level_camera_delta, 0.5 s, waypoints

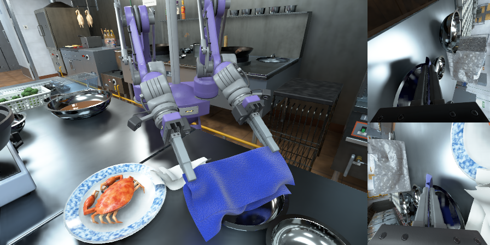R 0 287 310, 33 54 -77, -21 84 50, 3. L 205 287 397, 33 54 -78, 21 -84 -50, 3. Camera 1181, -2 46 89, 100 5 0

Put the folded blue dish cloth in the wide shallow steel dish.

R498531527513500505497 L482531522513500505503
